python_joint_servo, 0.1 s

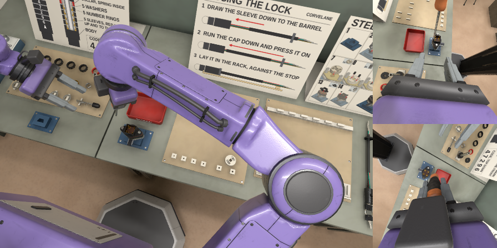R joints 116 27 87 105 -35 -87 -30, 411 39 273, -1 34 -94, 73 64 22, 30. L joints 169 27 -7 127 43 -57 76, 399 182 199, 3 -71 -70, -100 -4 0, 50. Torso joints 707. Base. Camera 218 -217 787, 34 13 -93, 34 -94 0
right.servo_j([2.028, 0.472, 1.514, 1.824, -0.608, -1.526, -0.531])
right.gripper.move(0.030)
left.servo_j([2.951, 0.466, -0.118, 2.215, 0.742, -0.998, 1.332])
left.gripper.move(0.050)
torso.move(0.707)
base.move(0.000, 0.000, 0.000)

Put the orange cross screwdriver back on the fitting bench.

right.servo_j([2.080, 0.482, 1.427, 1.832, -0.624, -1.326, -0.115])
right.gripper.move(0.000)
left.servo_j([2.959, 0.314, -0.088, 2.088, 0.882, -1.190, 1.434])
